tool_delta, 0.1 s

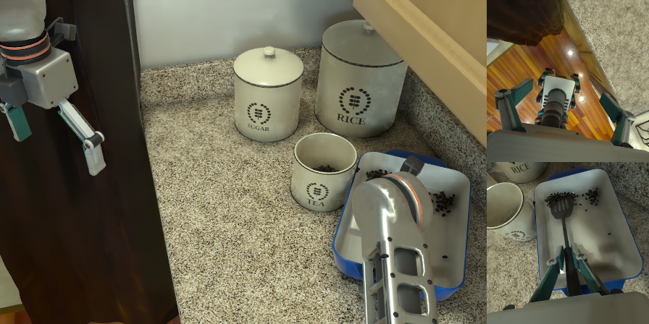R 238 694 580, 20 82 54, 94 0 -35, 18. L -285 532 603, 0 100 0, 87 0 -50, 144. Camera 766, 0 67 74, 100 0 0

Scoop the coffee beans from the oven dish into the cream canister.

R501500502500500500482 L501500500
